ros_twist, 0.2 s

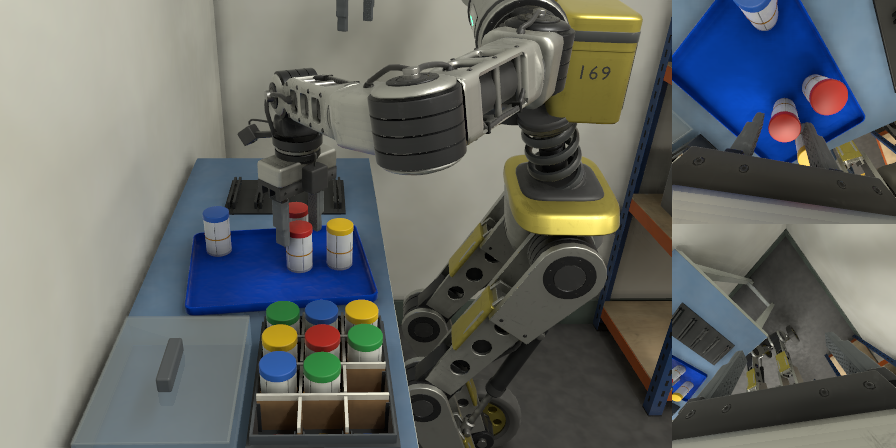R 331 -304 267, 0 0 -100, -34 -94 0, 110. L 351 252 71, 0 0 -100, -59 -81 0, 54. Base. Camera 191 1054 533, 11 -87 -48, -99 -13 1

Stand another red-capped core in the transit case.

right_twist: {linear: {x: 0.000, y: 0.000, z: 0.000}, angular: {x: 0.00, y: 0.00, z: 0.00}}
right_gripper: {position: 0.110}
left_twist: {linear: {x: 0.000, y: 0.000, z: -0.001}, angular: {x: 0.00, y: 0.00, z: 0.00}}
left_gripper: {position: 0.034}
cmd_vel: {linear: {x: 0.000, y: 0.000}, angular: {z: 0.00}}
